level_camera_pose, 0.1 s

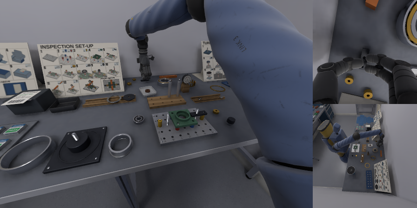R -90 296 789, 1 100 0, 48 -1 -88, 4, tips 0 -15 158, 15 12 159, -15 10 158. Base. Head -3 34. Camera 315, 0 56 83, 100 0 0
R478574447501600500548499412004t500500500i500500500m500500500 B500500500 E500500

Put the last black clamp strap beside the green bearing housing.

R478574447501600500548499412000t500503500i500497500m500498501
